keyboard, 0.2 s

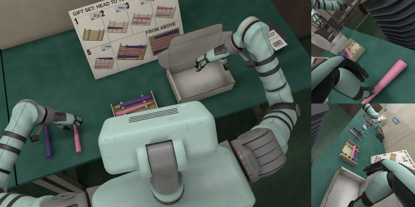R 151 865 542, 0 100 0, -100 0 3, 81, tips 13 -10 103, 18 89 104, 3 89 105. L -367 1012 388, 0 100 0, -97 0 -24, 21, tips 13 -22 105, 18 -56 106, 4 -56 105. Base. Camera 1065, -5 90 43, 100 5 0

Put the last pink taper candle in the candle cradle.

L> d3 f7 s17 q1 z7 thumb 0 3 0 index 0 -4 0 middle 0 -4 0
